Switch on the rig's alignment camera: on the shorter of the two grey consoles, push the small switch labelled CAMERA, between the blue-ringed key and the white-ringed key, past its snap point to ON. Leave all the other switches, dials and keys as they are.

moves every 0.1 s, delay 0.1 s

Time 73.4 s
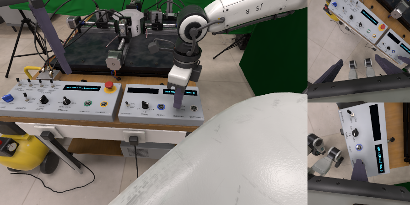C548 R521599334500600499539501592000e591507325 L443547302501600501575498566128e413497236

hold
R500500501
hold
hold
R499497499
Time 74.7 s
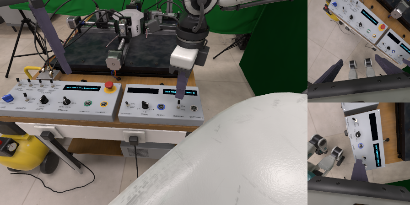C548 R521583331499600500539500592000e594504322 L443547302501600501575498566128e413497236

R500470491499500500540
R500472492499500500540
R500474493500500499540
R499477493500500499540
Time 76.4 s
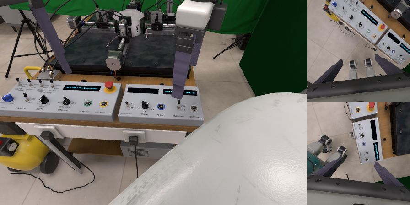C548 R521562325499600499539501592128e595497316 L443547302501600501575498566128e413497236

done
